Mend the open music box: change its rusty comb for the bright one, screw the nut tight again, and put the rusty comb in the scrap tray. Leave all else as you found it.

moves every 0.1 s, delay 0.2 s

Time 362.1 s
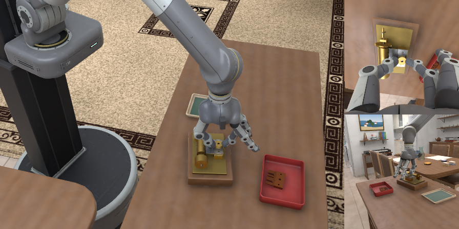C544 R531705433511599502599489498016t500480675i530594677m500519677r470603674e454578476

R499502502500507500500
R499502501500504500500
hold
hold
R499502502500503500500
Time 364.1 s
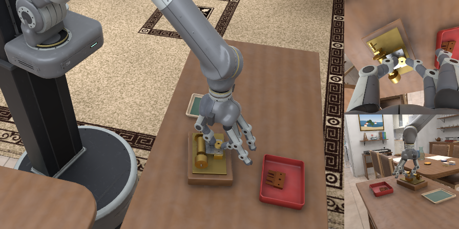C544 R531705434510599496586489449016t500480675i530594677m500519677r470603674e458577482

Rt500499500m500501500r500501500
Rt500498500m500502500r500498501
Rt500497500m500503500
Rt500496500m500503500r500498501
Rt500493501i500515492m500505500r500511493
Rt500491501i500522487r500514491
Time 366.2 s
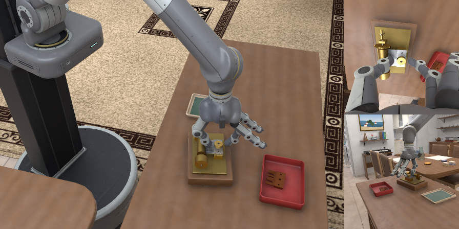C544 R531705434511599502599489501036t500468676i530622659m500527678r470621660e454578476

R499503499500474499500
R499503500500475500500t500500501r500501499
R499503500500480500500t500500501
R500503500500486499500t500499500
R500503500500492499500
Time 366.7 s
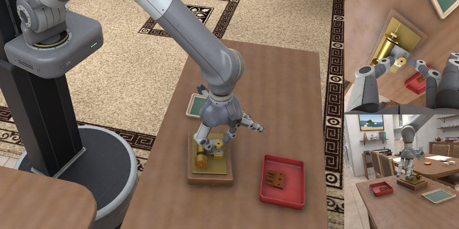C544 R531705433508599507588490547034t500470676i530622659m500527678r470625656e452579471

Rt500499500
Rt500499500
hold
Rt500504500i500503497m500496500
R500502501t500505500m500495500
hold
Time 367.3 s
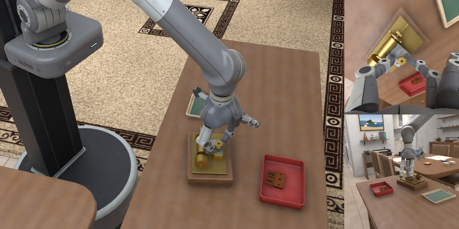C544 R531705432507599508580490558034t500470676i530622659m500527678r470625656e451580469

Rt500505500i500503497m500495500
Rt500505500m500495500
Rt500505500m500500499
Rt500505500m500501500
Rt500508497i500502498m500485495r500497503
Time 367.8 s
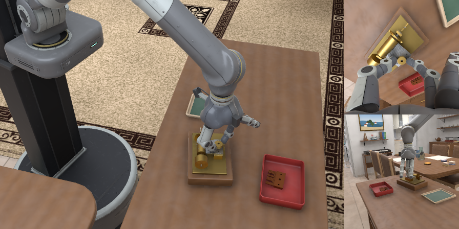C544 R532705432508599508580489559023t500476676i530621660m500522678r470625656e451580469

Rt500517493i500499501m500469487r500494506
Rt500524488i500495504m500458479r500493506
Ri500493505m500461480r500492506
Rt500525489i500492506m500461480r500492506
Ri500492506r500492506
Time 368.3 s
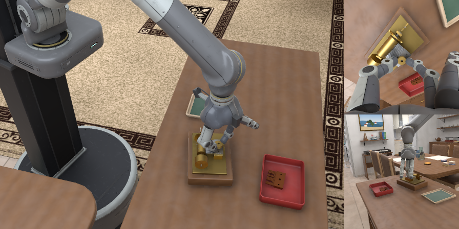C544 R532705432508599508580489558018t500479675i530617663m500520678r470619662e451580469

Ri500492505r500492505
Ri500494504r500492505
Ri500498501r500492505
Ri500496502r500492505
Ri500497502r500492505
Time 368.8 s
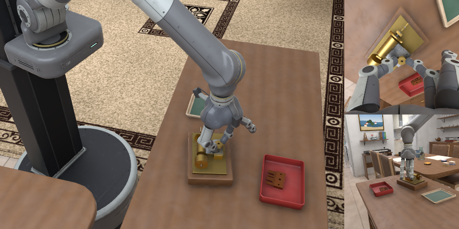C544 R532705432508599508581489558018t500479675i530606671m500520678r470608669e451580469

R500501501500502499500i500496502r500494503
R499502501500505499500i500497502
R499502501500509500500i500498501
R499502502500511500500t500524489i500498501r500498501
R499501502500512499500
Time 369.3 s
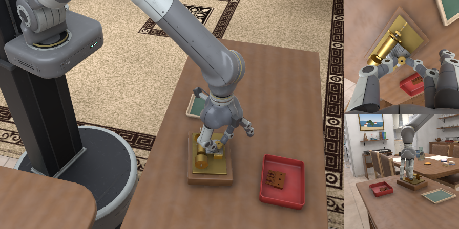C544 R532705432508599507583489555018t500479675i530602673m500520678r470598675e451580469

R498501502501512499500
R498501502501509500500
R498501502500507500500
hold
hold
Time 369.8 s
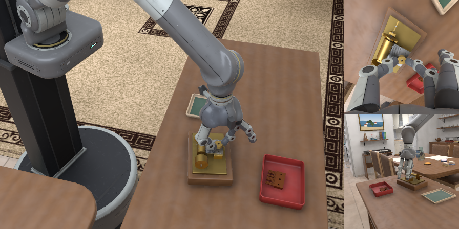C544 R532705432510599506592489537017t500479675i530600675m500519677r470596676e452579471

R498501503500503500500
R498501503500506500500
R498501503500508500500
R498502502500510500500
R498502501500509500500
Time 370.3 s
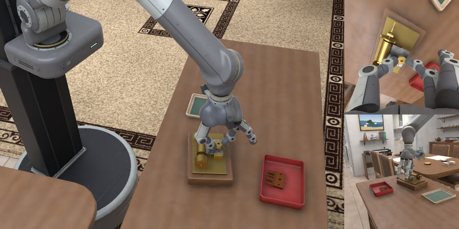C544 R531705432510599505595489531016t500479675i530600675m500519677r470596676e452579472

R498501501500507500500
hold
hold
Rt500527487i500499500m500457476r500499500
Rt500532483m500451469
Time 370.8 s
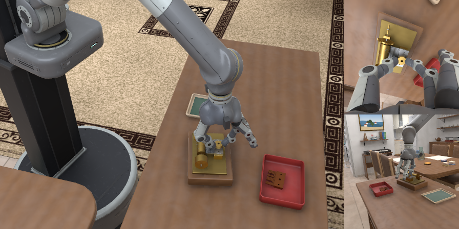C544 R531705433511599503598489518016t500479675i530600675m500519677r470596676e453578474

Rt500533483i500499500m500450468r500499500
R499501501i500497501r500499500
hold
Ri500496501
R499501501500501500500
R499501501500504500500
R499502501500507500500
R499502501500510500500
R498502501500513500500
R499502501500512500500
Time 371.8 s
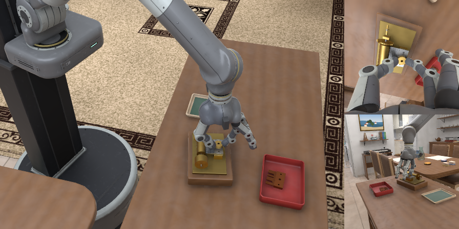C544 R531705433511599503599489513016t500480674i530594676m500519677r470594676e453578474

R499502501500509500500
R499502501500505500500
hold
hold
R499501501500504500500
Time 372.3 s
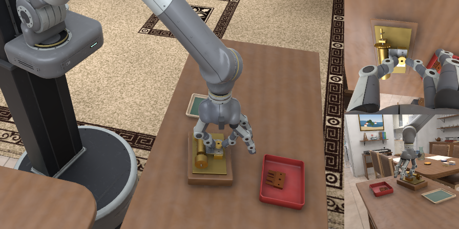C544 R531705433511599501599489495015t500480674i530594676m500519677r470594676e454578476

R499501502500507500500
R499501502500511499500
R499501501500514499500
R499501501500512500500
R499501501500508500500
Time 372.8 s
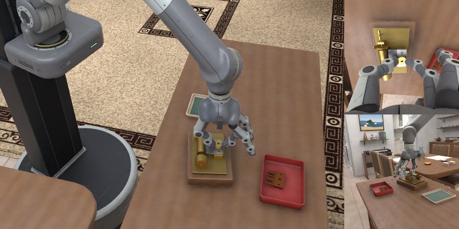C544 R531705433511599500598489486015t500480674i530594676m500519677r470594676e454577477

R499501502500505500500
hold
hold
R499501501500503500500
R499501501500506500500
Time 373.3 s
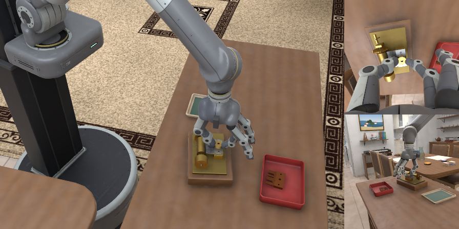C544 R531705434511599499596489473015t500480674i530594676m500519677r470594676e455577479

R499501501500508500500
R499501501500510500500
R499501501500511500500
R499501501499511500500
R499501501499510500500
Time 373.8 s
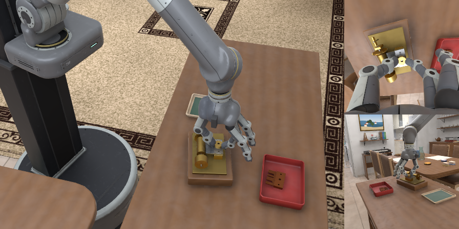C544 R531705434511599498592489463016t500480674i530594676m500519677r470594676e456577480

R499501501500507500500
hold
R499501501500502500500
hold
hold
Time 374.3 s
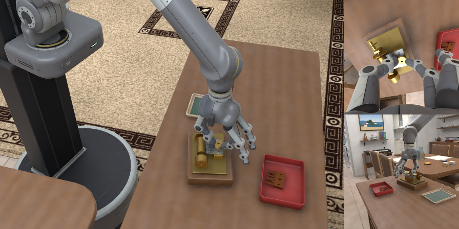C544 R531705434510599496587489452016t500480674i530594676m500519677r470594676e457577482

Rt500517493m500471487
Rt500499500m500499500
Rt500498500m500501500
Rt500497500m500502500
Rt500497500m500503500
Rt500496500i500502499m500503499r500502499
Rt500496500m500503499
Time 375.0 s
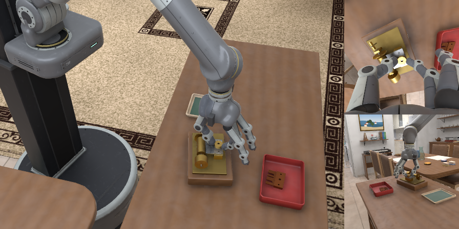C544 R531705434510599496586489451021t500478674i530594676m500522678r470594676e457577482

Rt500496501m500502500
Rt500496501
Rt500496501
hold
Rt500496501
R499501501500496500500
R500501501500489500500
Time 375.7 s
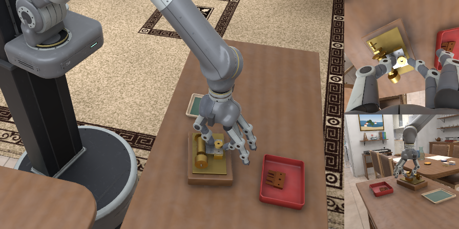C544 R531705434510599496586489450028t500474674i530596675m500526678r470596675e457577482

R500501501500481499500
R499501500500473499500
R499501498500469500500
R499502498500467500500t500499501
R499502499500470499500
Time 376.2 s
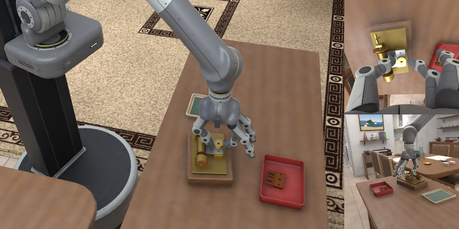C544 R531705434511599500598489482030t500472675i530596675m500526678r470596675e455577478

R499502500500477499500t500500501
R499502501500486500500
hold
hold
R499502501500500499500t500500499
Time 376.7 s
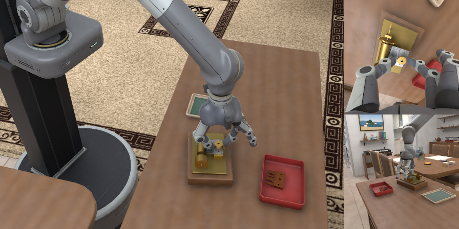C544 R531705433510599504597490524029t500473675i530596675m500526678r470596675e453579473

hold
hold
Rt500502501i500529482m500496500r500529481
R500501500t500501501
Rm500496500
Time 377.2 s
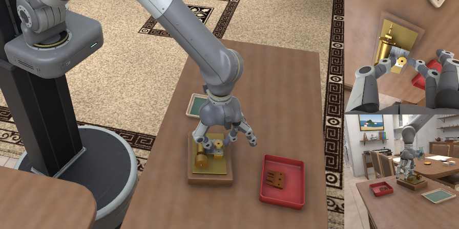C544 R531705433510599504596489524028t500473674i530601673m500525678r470601673e453579473

Rt500503501m500496500r500509493
Rm500501500
Rt500503501m500501500
Rt500504501
Rt500504500
Rt500505500
Rt500505500
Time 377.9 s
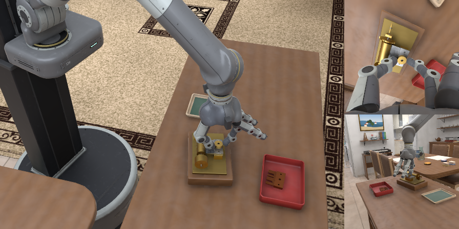C544 R531705432510599504596489524023t500478676i530624657m500523678r470625657e453579473

Rt500507498m500489497r500499501
Rt500520491i500497503m500468486r500496504
Rt500531483i500493506m500452472r500492507
Rt500534480i500491508m500449467r500491507
R500502502t500535481i500492507m500449468r500492507
Rt500534481i500492506r500492506
Ri500493505r500492505
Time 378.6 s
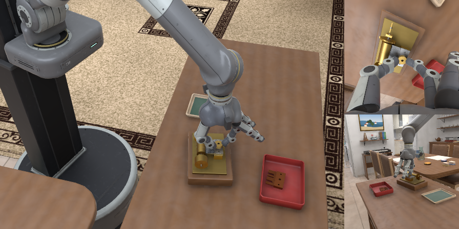C544 R531705432510599504596489524016t500482675i530616664m500521677r470616664e453579473

R500501502500502500500i500495504r500492505
R500501502500504500500t500533482i500494504r500493505
R500501503500508499500i500496502r500492505
R499501503500512499500
R499501504500512500500i500503498r500499500
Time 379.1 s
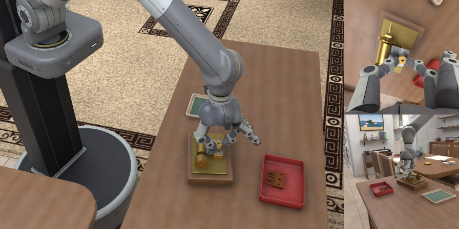C544 R531705432510599504597489520016t500482675i530607671m500521677r470607671e453579473

R500501505500510500500r500500499
R499501508501506500500t500529484m500456471r500499500
Rt500528485m500465477r500496502
Rt500495504i500520484m500508506r500523484
Rt500497504m500506506
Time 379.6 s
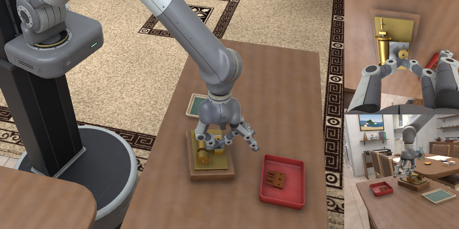C544 R531705433511599502599489504000t500489672i530605672m500506672r470601673e453578475

Rt500492503
R500501502m500501503
Rm500498501
R499501502t500490501m500513501
R498501502t500483501m500522501
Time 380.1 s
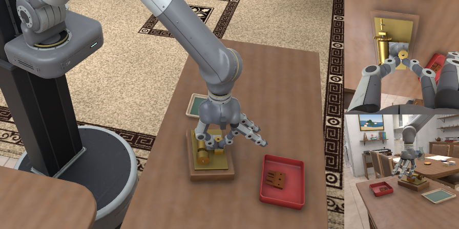C544 R531705433511599502599489504002t500484675i530618662m500510677r470624658e453578475

R498499501t500482500m500525500
R499497500t500483500m500513500
R500493499m500501500
R499489500499500501500t500496500m500496500
R499484501499500502500t500502501
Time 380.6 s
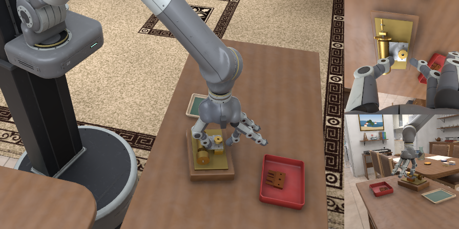C544 R531703433511599502599489504043t500465675i530619662m500532678r470624657e453577475

R500481502500500503500t500506501
R500481502500500503500m500499500
R498483503500500502500t500504500
R497487503500500502500
hold
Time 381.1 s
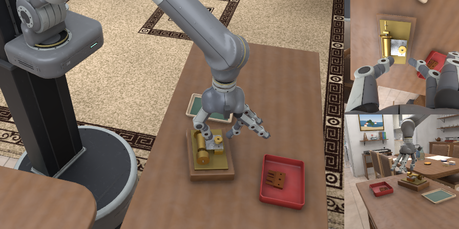C544 R531694433507600502600493504036t500469676i530619662m500528678r470624657e452574478

Rt500501500
hold
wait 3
R500501501
hold
hold
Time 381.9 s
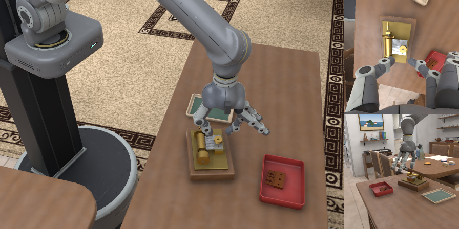C544 R531692434506600502600494504034t500470676i530619662m500528678r470624657e452574479

hold
R498497503t500492500m500508500
R496494504t500483500m500517500
R495490506t500476500m500524500
R494487507t500472500m500527500
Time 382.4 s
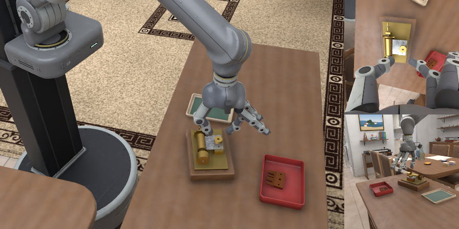C544 R531691434506600502600494504040t500467676i530619662m500531678r470624657e452574479

R493485508t500470500m500528500
R492483509t500473500m500528500
R491481509500500501500t500470499m500528499
R491479508t500476500m500524499
R491480509t500484500
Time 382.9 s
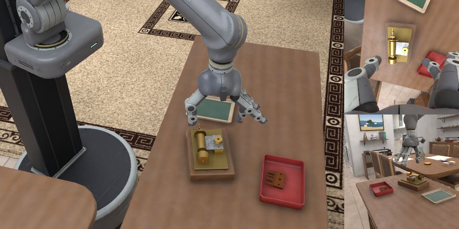C544 R527683438506600502600494504118t500430677i530619662m500571679r470624657e448569482

R491481510500500501500
R492483509t500495499
R493486507t500497499
R494490505
R495493504
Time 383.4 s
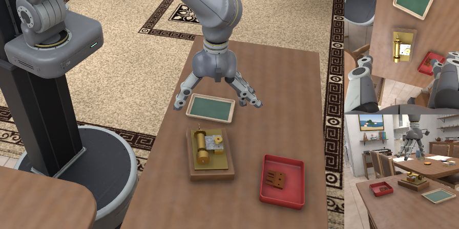C544 R523672442505600501600495504152t500409677i530619662m500591678r470624657e442562487

R498496503
hold
hold
hold
hold
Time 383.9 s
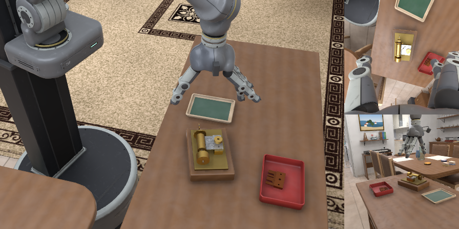C544 R522670443504600502600496504152t500408676i530619662m500591678r470624657e440561489

hold
hold
hold
hold
hold
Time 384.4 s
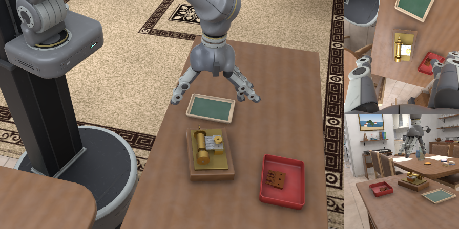C544 R522670443504600502600496504152t500408676i530619662m500591678r470624657e440561489

hold
hold
hold
hold
hold
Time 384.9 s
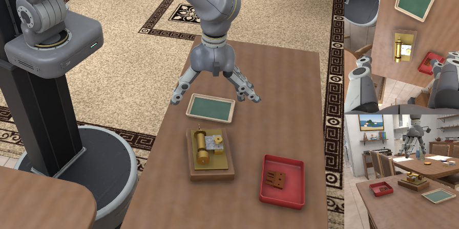C544 R522670443504600502600496504152t500408676i530619662m500591678r470624657e440561489

done
